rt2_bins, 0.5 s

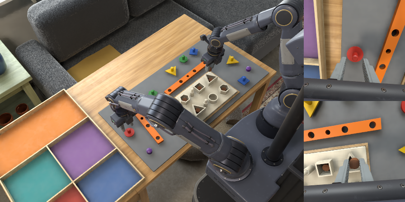R 470 -154 99, 12 -1 -99, -5 -100 0, 22. L 500 362 78, 0 0 -100, 0 -100 0, 36. Base. Camera -159 672 1233, 48 -34 -81, -65 -75 -7

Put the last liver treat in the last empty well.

0 64 182 127 128 128 128 210 128 128 128 128 128 128 171 128 128 128
